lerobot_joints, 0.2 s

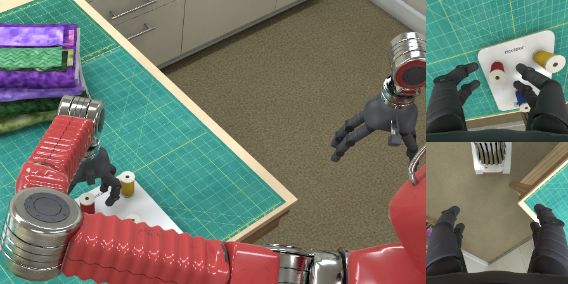R joints 97 6 -68 98 97 -111 4, 395 56 233, 0 0 -100, 0 100 0, 126, tips 18 -74 147, 18 74 147, -18 74 147, -18 -74 147. L joints 33 109 -46 106 -78 72 -59, 321 600 71, 0 0 -100, 47 -88 0, 66, tips 19 41 146, 18 -41 147, -18 -41 147, -18 41 147. Torso joints 446. Camera -527 375 1218, 67 -1 -74, 9 -99 9
{"right_j1.pos": 96.9, "right_j2.pos": 5.7, "right_j3.pos": -68.4, "right_j4.pos": 97.9, "right_j5.pos": 97.4, "right_j6.pos": -111.1, "right_j7.pos": 4.3, "right_grip.pos": 100, "right_thumb_x.pos": 18.4, "right_thumb_y.pos": -73.8, "right_thumb_z.pos": 146.7, "right_index_x.pos": 18.4, "right_index_y.pos": 73.6, "right_index_z.pos": 146.7, "right_middle_x.pos": -18.4, "right_middle_y.pos": 73.6, "right_middle_z.pos": 146.7, "right_ring_x.pos": -18.4, "right_ring_y.pos": -73.6, "right_ring_z.pos": 146.7, "left_j1.pos": 32.6, "left_j2.pos": 108.5, "left_j3.pos": -45.7, "left_j4.pos": 106.0, "left_j5.pos": -77.9, "left_j6.pos": 72.0, "left_j7.pos": -59.4, "left_grip.pos": 52, "left_thumb_x.pos": 18.6, "left_thumb_y.pos": 40.6, "left_thumb_z.pos": 146.4, "left_index_x.pos": 18.4, "left_index_y.pos": -41.0, "left_index_z.pos": 147.0, "left_middle_x.pos": -18.4, "left_middle_y.pos": -41.0, "left_middle_z.pos": 146.6, "left_ring_x.pos": -18.4, "left_ring_y.pos": 40.8, "left_ring_z.pos": 146.8, "t1.pos": 445.6}

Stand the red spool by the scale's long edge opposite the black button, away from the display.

{"right_j1.pos": 96.9, "right_j2.pos": 5.7, "right_j3.pos": -68.4, "right_j4.pos": 97.9, "right_j5.pos": 97.4, "right_j6.pos": -111.1, "right_j7.pos": 4.3, "right_grip.pos": 100, "right_thumb_x.pos": 18.4, "right_thumb_y.pos": -73.8, "right_thumb_z.pos": 146.7, "right_index_x.pos": 18.4, "right_index_y.pos": 73.6, "right_index_z.pos": 146.7, "right_middle_x.pos": -18.4, "right_middle_y.pos": 73.6, "right_middle_z.pos": 146.7, "right_ring_x.pos": -18.4, "right_ring_y.pos": -73.6, "right_ring_z.pos": 146.7, "left_j1.pos": 33.2, "left_j2.pos": 109.4, "left_j3.pos": -44.4, "left_j4.pos": 106.1, "left_j5.pos": -76.8, "left_j6.pos": 73.6, "left_j7.pos": -59.7, "left_grip.pos": 52, "left_thumb_x.pos": 18.4, "left_thumb_y.pos": 39.9, "left_thumb_z.pos": 146.8, "left_index_x.pos": 18.4, "left_index_y.pos": -40.6, "left_index_z.pos": 147.0, "left_middle_x.pos": -18.4, "left_middle_y.pos": -40.6, "left_middle_z.pos": 146.6, "left_ring_x.pos": -18.4, "left_ring_y.pos": 41.2, "left_ring_z.pos": 146.8, "t1.pos": 445.6}
